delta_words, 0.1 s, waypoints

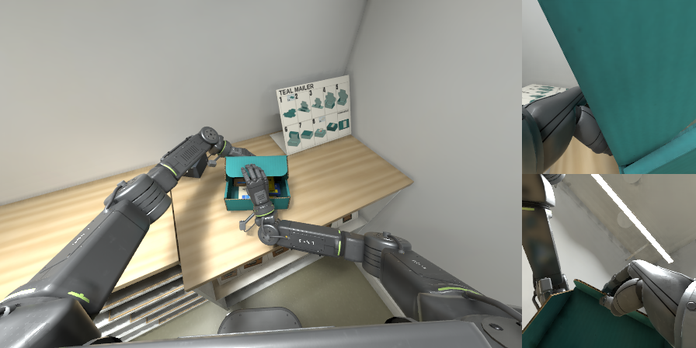R -51 402 375, -40 -9 91, 0 -100 -9, 0, tips 13 33 103, 18 43 105, 4 46 105, -12 47 105, -24 45 92. L -58 520 492, 21 98 2, -97 21 -11, 54, tips 9 -7 104, 16 -73 105, 3 -74 105, -11 -75 102, -23 -76 91. Base. Head -3 48. Camera 1444, 0 74 67, 100 0 0

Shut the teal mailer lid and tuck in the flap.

R down 9 away 7 tipnear 2t503528484i498484492m500492496r503487495l500499500 L left 1 down 1 ccw 1 open 3t504503500i502500500m500500500r500500500 B500500500 E499500
